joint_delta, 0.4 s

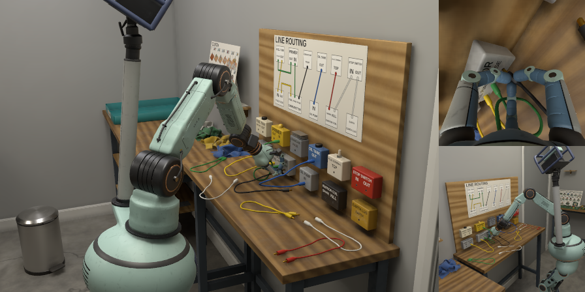R joints -41 41 97 -95 30 -59, 559 356 46, 71 3 -71, -71 -3 -71, 9, tips 0 -10 132, 12 5 134, -12 6 134. Torso joints 280. Base. Camera -280 -1251 714, 32 90 -29, 94 -35 -2

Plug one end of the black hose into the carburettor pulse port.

R499511486507500493491t500500500i496500498m504498498
